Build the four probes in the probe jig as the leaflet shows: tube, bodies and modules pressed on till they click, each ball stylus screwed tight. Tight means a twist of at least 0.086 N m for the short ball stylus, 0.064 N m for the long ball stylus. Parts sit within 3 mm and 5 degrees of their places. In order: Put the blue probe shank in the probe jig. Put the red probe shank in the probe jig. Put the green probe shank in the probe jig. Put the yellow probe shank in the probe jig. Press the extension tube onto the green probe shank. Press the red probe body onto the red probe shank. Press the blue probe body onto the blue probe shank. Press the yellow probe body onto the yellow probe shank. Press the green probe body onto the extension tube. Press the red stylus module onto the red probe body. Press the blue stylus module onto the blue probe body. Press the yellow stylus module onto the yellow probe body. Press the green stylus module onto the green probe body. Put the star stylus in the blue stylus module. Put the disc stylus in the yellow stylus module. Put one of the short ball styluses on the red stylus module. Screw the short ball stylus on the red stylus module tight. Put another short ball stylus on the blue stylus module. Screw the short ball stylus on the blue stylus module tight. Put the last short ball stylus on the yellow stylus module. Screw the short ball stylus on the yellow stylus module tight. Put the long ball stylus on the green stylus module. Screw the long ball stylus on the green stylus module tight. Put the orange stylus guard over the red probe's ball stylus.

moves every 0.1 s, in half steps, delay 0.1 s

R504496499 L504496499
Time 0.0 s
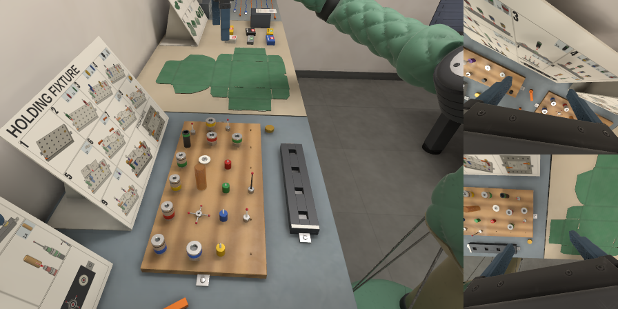C542 R495559440500600500478500597110e589556506 L432571285500600500477500597110e532533208

B499498500
B495492500
B489483500
R506498505 B484475500
B480468500
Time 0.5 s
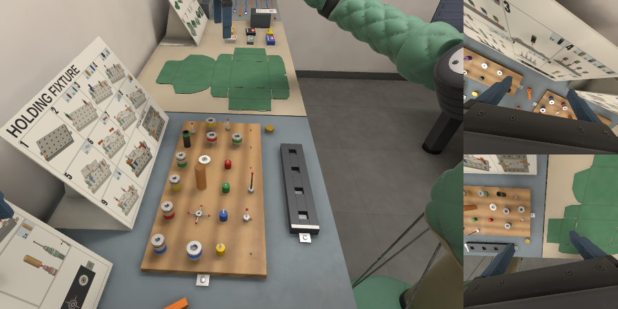C542 R497558445501600500478500597110e591555510 L433571290500600500477500597110e533532212

L504496501 B476462500
B473458500
B470455500
B470454500
B471454500
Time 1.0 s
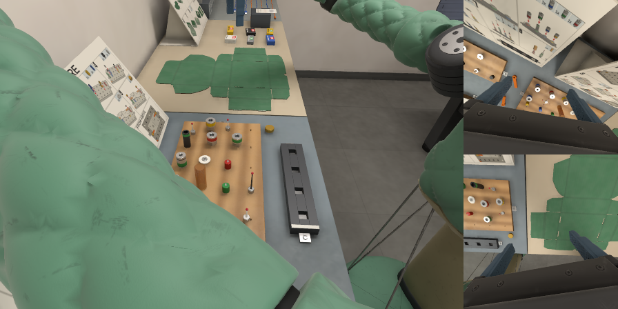C542 R505559469501600500478500597110e599556532 L442571315500600500477500597110e541533235

B472456500
B475460500
B479467499
B483474499
B488482500
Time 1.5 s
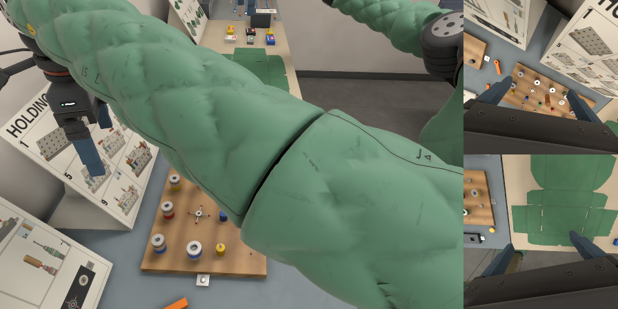C542 R514559492501600500478500597110e606557556 L450571338500600500477500597110e550533258

B493490500
hold
hold
hold
hold
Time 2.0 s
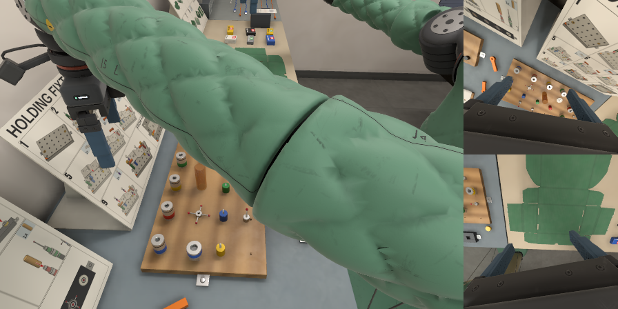C542 R515558495501600500478500597110e608557561 L452571341500600500477500597110e552533264

hold
hold
hold
hold
L508492493500500500460
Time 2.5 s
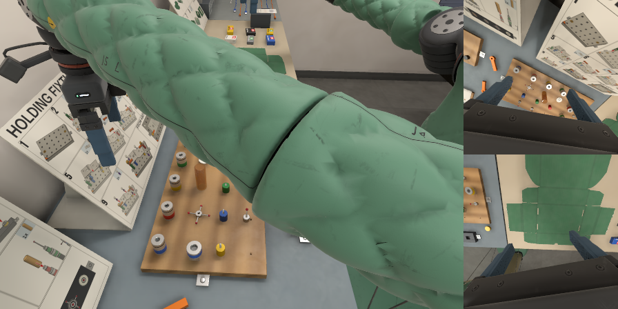C542 R515559496501600500478500597110e609556562 L452571342500600500478500597110e552533264

L517490488500502500460
L535502477501506502460
L552522463500510500460
L561544454502514499465
L566560450502516499500e528538433
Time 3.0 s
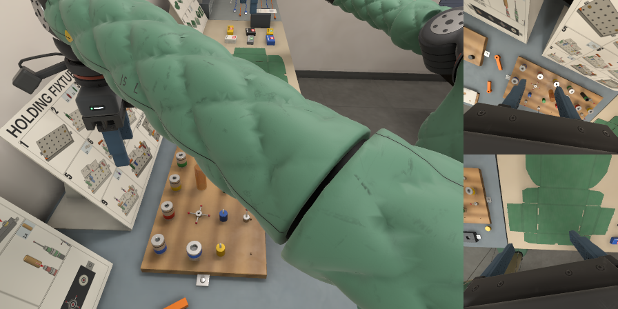C542 R515558496500600500478500597110e609556562 L460573336500600500483500599048e555534256

R502498499 L566568450500516500500
L565570453500516500500
L562576456499516498500
L558578457499514498500e527548452
L553580461502512499500e526546456
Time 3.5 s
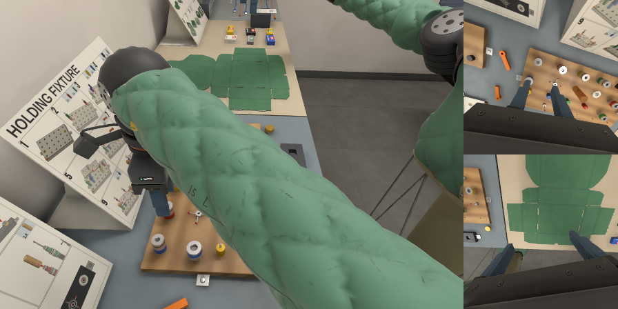C542 R515559496501600500478500597110e609556562 L476593324500600500498500600042e565544236

L546578467502508499500e524544463
L534570475500506500500e514536479
Re482516495 L523556485
L514538492
L507522496
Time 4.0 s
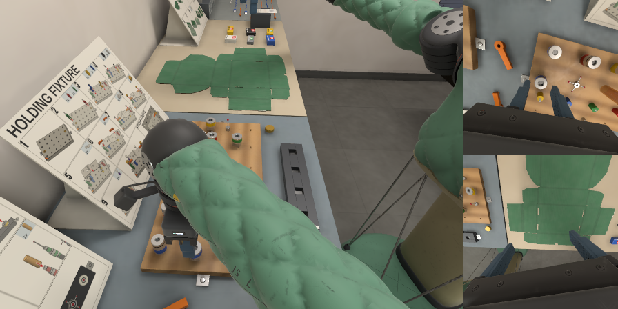C542 R515558496501600500478500597110e609556562 L485611317500600500503500600042e572553225

L503508497
hold
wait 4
L504496499
L504494499
hold
